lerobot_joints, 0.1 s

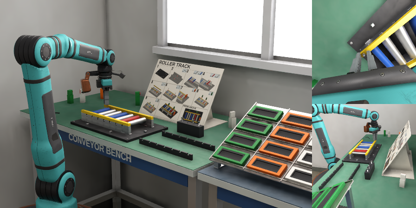R joints -37 -13 119 0 74 -130, 424 275 898, 1 0 -100, -23 -97 0, 18. Base. Camera -496 -1936 1508, 46 85 -25, 88 -48 -1
{"j1.pos": -37.2, "j2.pos": -12.8, "j3.pos": 118.7, "j4.pos": -0.1, "j5.pos": 73.6, "j6.pos": -129.6, "grip.pos": 16, "forward.pos": 0.0, "left.pos": 0.0, "turn_left.pos": 0.0}

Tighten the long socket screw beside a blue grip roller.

{"j1.pos": -37.2, "j2.pos": -12.6, "j3.pos": 118.6, "j4.pos": -0.2, "j5.pos": 74.0, "j6.pos": -162.6, "grip.pos": 0, "forward.pos": 0.0, "left.pos": 0.0, "turn_left.pos": 0.0}
